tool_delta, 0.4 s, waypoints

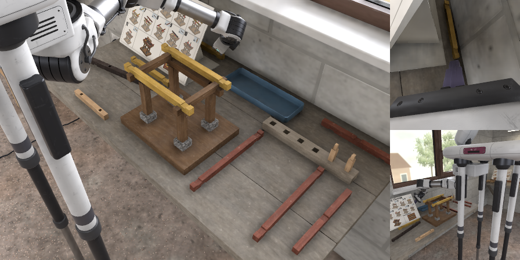R 97 809 1240, -11 71 69, 63 -49 60, 0. Base. Camera 925, -1 72 70, 100 1 0

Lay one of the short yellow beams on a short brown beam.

R499510572499499500501 B500500500
